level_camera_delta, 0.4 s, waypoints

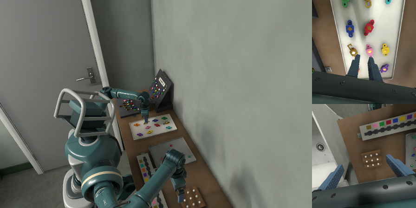R 43 888 504, 0 100 0, -31 0 95, 110. L -119 1057 1128, 1 100 0, -1 0 -100, 22. Base. Camera 1124, -3 63 78, 100 5 0

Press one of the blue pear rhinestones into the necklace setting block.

R500500500 L582501375499516500500 B500500500
